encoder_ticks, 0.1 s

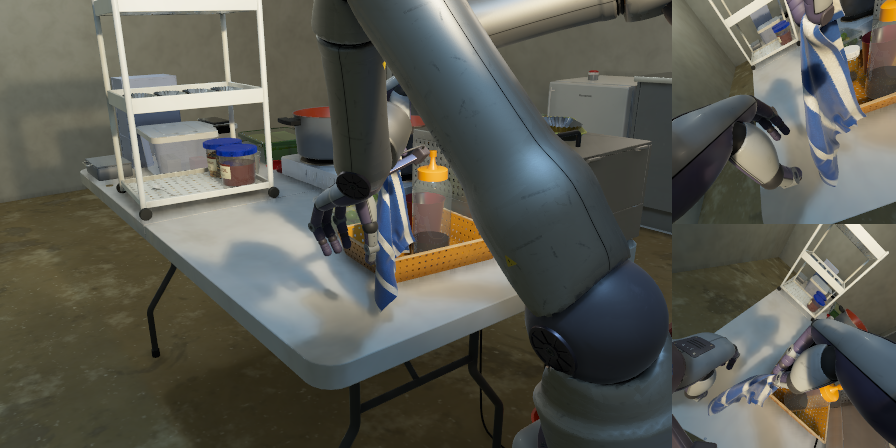R joints -51 53 68 -40 44 45, 539 227 283, 2 1 -100, 90 43 2, 0, tips 17 42 138, 23 55 138, 5 53 138, -12 53 134. L joints 17 18 134 -148 21 149, 496 302 136, 10 -15 -98, -91 -42 -2, 55, tips 17 -15 137, 26 -87 138, 5 -87 138, -15 -88 134. Camera -368 519 481, 93 -20 -32, -22 -98 -3
1467,2653,2817,1597,2552,2559,0,17,42,138,23,55,138,5,53,138,-12,53,134,2238,2248,3577,369,2289,3741,55,17,-15,137,26,-87,138,5,-87,138,-15,-88,134

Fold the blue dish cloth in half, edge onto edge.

1467,2653,2817,1597,2553,2559,0,20,72,125,21,37,130,5,44,134,-12,54,134,2238,2248,3577,368,2289,3741,55,17,-15,137,26,-86,138,5,-88,138,-15,-87,134
